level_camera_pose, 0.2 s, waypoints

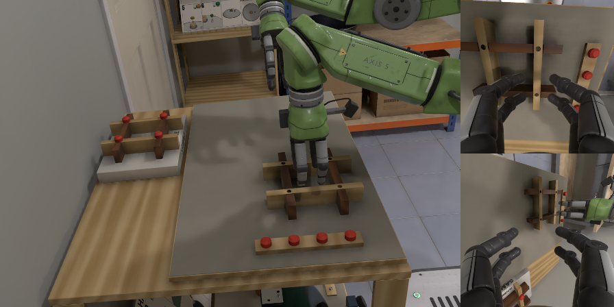R 67 423 982, 1 71 -71, 0 -71 -71, 57, tips 18 -37 146, 18 37 146, -18 37 147, -18 -37 147. L 96 511 729, 1 100 0, 2 0 -100, 36, tips 18 26 147, 18 -26 147, -18 -26 147, -18 27 147. Base. Camera 606, -6 53 85, 99 11 0
R517606496501571429500429429057t500500500i500500500m500500500r500500500 L524628432501600500502500400036t500500500i500500500m500500500r500500500 B500500500

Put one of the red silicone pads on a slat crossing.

R517606496501571429500429429058r500499500 L524628432501600500502500400086t500531504i500469504m500469503r500531503
